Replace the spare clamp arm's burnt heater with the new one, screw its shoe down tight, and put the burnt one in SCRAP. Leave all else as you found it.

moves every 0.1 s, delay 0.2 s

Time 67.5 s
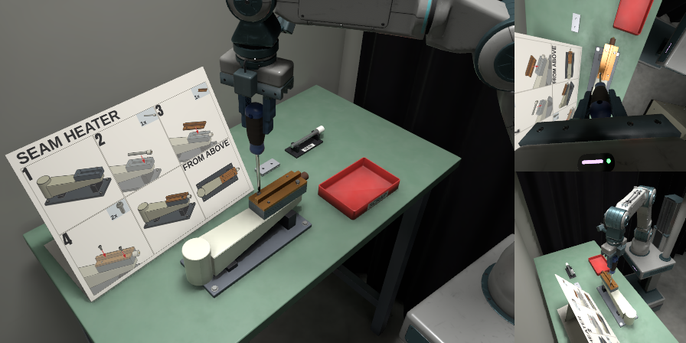C541 R498616412500600501581500442031e582567388

R499504500501459500500
R499504500500441500500
R500503501500438500500
R500503501500438500500
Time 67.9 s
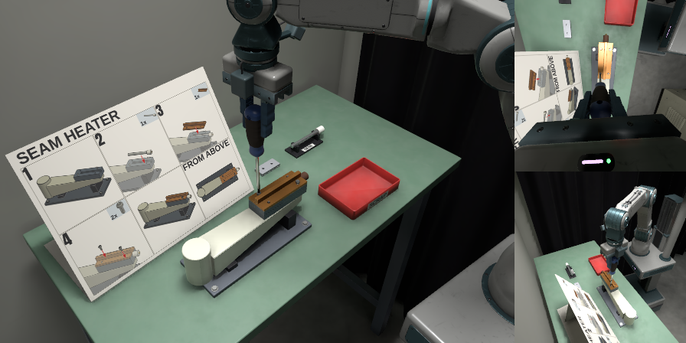C541 R498617411500600500581500442031e582567388

R500503500500438500500
R500503501500438500500
R500503501500438501500
R500503501500438501500
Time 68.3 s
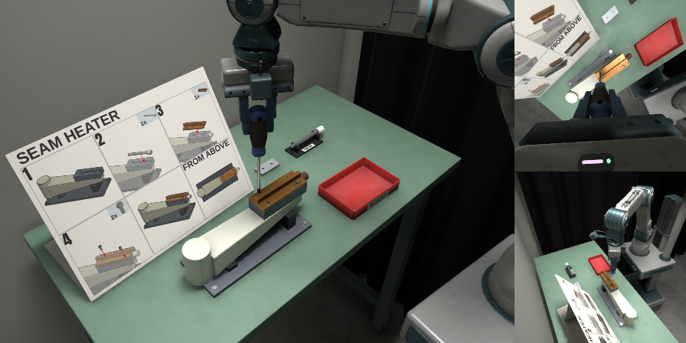C541 R499617412500600500596500527031e583567391

R500503500500438501500
R500503500500438500500
R500503501500438500500
R500503501500437500500
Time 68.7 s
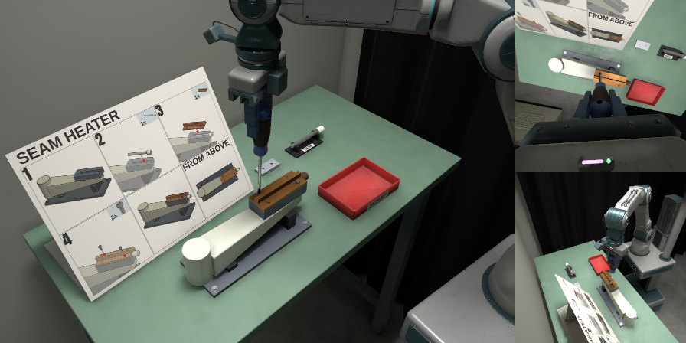C541 R499617412500600500540500592031e584567394

R500503501500437500500
R499503501500438500500
R499503501499438500500e501503514
R499503501499438500500
